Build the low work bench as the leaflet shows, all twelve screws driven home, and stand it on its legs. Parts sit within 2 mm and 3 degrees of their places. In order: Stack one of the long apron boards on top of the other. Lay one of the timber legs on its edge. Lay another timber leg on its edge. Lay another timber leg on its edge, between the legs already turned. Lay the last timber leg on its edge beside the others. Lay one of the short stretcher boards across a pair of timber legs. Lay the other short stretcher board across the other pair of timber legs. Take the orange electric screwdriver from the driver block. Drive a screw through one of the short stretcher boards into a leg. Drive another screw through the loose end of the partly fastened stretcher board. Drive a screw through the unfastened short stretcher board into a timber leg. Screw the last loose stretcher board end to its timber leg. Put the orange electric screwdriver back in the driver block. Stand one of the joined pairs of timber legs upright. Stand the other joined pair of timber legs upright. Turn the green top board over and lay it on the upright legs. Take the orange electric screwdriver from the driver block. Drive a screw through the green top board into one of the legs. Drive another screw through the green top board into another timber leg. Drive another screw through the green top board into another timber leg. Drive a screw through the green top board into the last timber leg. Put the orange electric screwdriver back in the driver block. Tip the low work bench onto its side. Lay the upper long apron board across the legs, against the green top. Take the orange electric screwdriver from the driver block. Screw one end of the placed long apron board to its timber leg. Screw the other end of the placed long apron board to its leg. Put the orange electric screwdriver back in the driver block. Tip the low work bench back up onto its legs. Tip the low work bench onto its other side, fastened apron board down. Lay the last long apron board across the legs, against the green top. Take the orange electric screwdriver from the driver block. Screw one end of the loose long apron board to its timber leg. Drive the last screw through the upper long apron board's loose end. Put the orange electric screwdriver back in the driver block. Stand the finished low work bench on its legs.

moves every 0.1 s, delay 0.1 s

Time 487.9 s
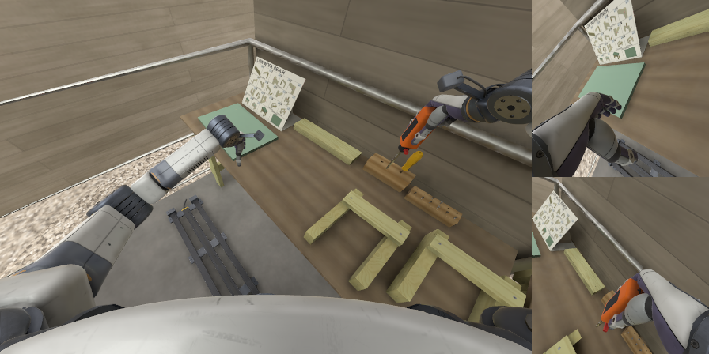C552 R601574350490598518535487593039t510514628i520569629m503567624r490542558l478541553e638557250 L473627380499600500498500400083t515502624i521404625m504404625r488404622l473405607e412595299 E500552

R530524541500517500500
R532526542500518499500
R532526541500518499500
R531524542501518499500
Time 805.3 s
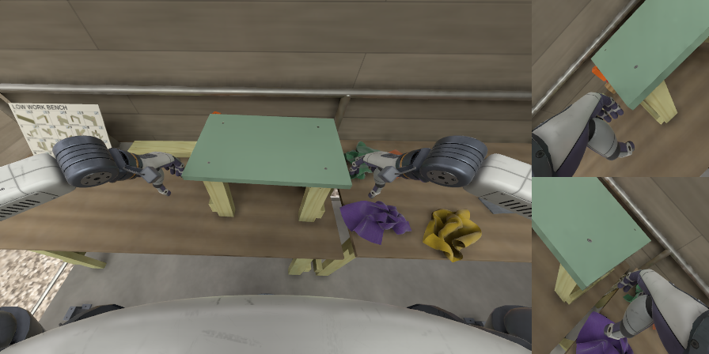C552 R571604328501600501474499597073t515503625i523591625m506591625r490540566l479539559e639554247 L430604327499600500475500403054t515487625i521419626m504418625r487419622l473416609e359555250 E500552

hold
R500501500t500499499i500502500
Rt500495500i499506501m500504501r499498509l500500502
Rt500490499i498509500m499509500r498507535l502497519
Rt500487499i498509500m498513500r496537553l498516543
Ri499508498m498511499r497563542l493552543
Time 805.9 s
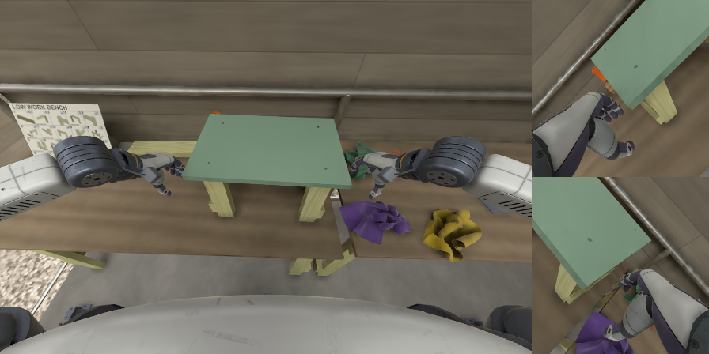C552 R571605328501600501474499597084t515497625i522597626m506595626r490538580l480537565e639554247 L430604327499600500475500403054t515487625i521419626m504418625r487419622l473416609e359555250 E500552

Rt500495499r498550519l491560523
Rr501531501l495546498
Rr501513498l500517494
Rl501508496
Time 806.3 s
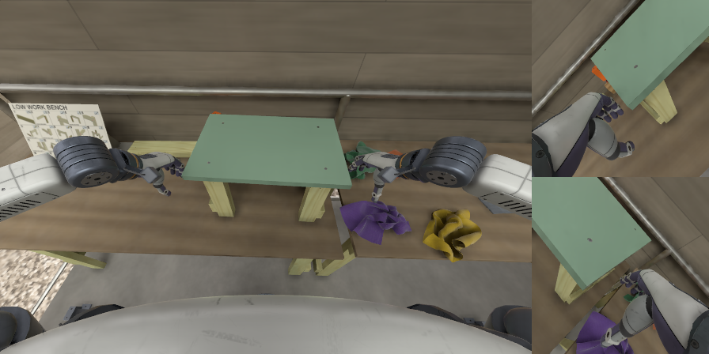C552 R571605328501600501474499597096t515488623i522605624m504606625r487600623l471597606e639554247 L430604327499600500475500403054t515487625i521419626m504418625r487419622l473416609e359555250 E500552

hold
hold
hold
hold
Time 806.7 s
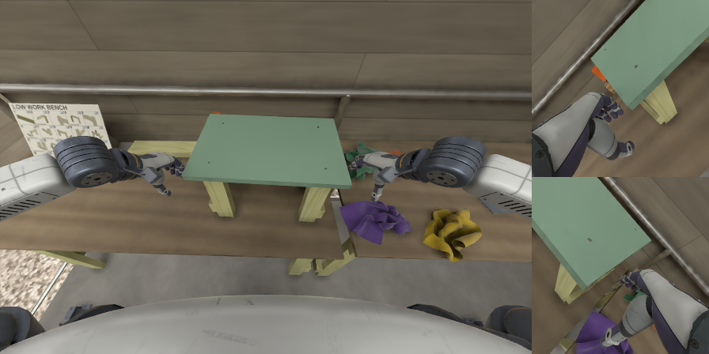C552 R571605328501600501474499597096t515488623i522605624m504606625r487607622l472603603e639554247 L430604327499600500475500403054t515487625i521419626m504418625r487419622l473416609e359555250 E500552

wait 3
Le501505500
hold
Le501511499
hold
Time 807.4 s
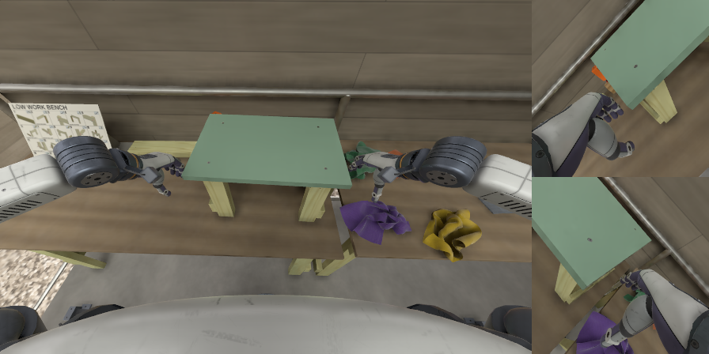C552 R571605328501600501474499597096t515488623i522605624m504606625r487607622l472603603e639554247 L430604327499600500475500403054t515487625i521419626m504418625r487419622l473416609e359556250 E500552

Le501512499
Le501512499
Le502515499
Le503515500
